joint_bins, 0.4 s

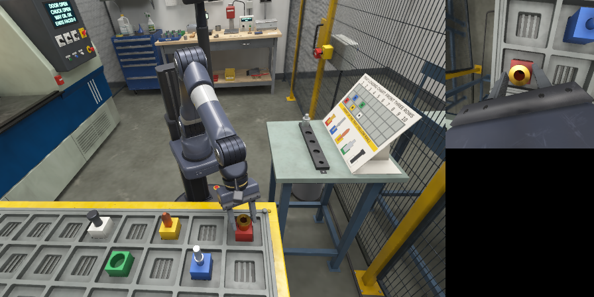R joints 5 34 77 -1 50 2, 615 -47 113, 33 -4 -94, -11 -99 0, 53. Torso joints 472. Base. Camera 945 -230 678, -73 31 -61, 44 89 -8

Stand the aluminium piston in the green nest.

126 115 110 127 158 130 122 128 128 128 128
